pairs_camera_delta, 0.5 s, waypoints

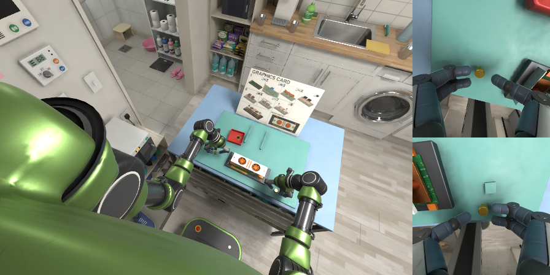R 354 268 870, 0 52 85, 89 39 -24, 31, tips 0 -25 130, 12 24 130, -12 24 130. L 57 85 984, 0 53 85, 97 20 -12, 31, tips 0 25 129, 12 -24 130, -12 -23 131. Base. Camera 917, 0 -53 -85

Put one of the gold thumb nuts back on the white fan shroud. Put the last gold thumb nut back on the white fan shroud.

R: position x=+0 y=+10 z=+15 grip=-10 thumb thumb_x=+0 thumb_y=+5 thumb_z=+0 index index_x=+0 index_y=-6 index_z=+0 middle middle_x=+0 middle_y=-5 middle_z=+1 | L: position x=+1 y=+9 z=+14 grip=-8 thumb thumb_x=+0 thumb_y=-6 thumb_z=-2 index index_x=+0 index_y=+3 index_z=-1 middle middle_x=+0 middle_y=+4 middle_z=-1 | base forward=+0 left=+0 turn_left=+0.0
